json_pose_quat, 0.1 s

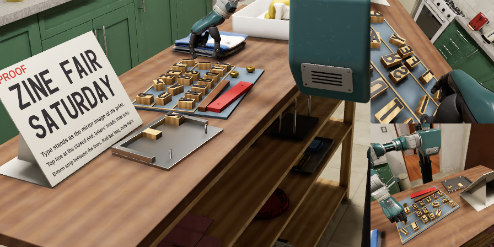R 570 -402 56, 0 1 -100, 91 41 0, 30, tips 15 16 124, 15 78 125, 7 44 74, -10 40 66, -22 39 60. Base. Camera -291 1236 664, 45 -79 -41, -88 -48 -5
{"arm": {"position": [0.570, -0.402, 0.056], "rotation": [0.003, -0.541, -0.841, -0.002], "gripper": 0.030, "thumb": [0.015, 0.016, 0.124], "index": [0.015, 0.078, 0.125], "middle": [0.007, 0.044, 0.074], "ring": [-0.010, 0.040, 0.066], "little": [-0.022, 0.039, 0.060]}, "base": [0.000, 0.000, 0.000]}

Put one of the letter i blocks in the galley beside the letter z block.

{"arm": {"position": [0.570, -0.401, 0.049], "rotation": [0.002, -0.542, -0.840, -0.002], "gripper": 0.029, "little": [-0.021, 0.039, 0.059]}}
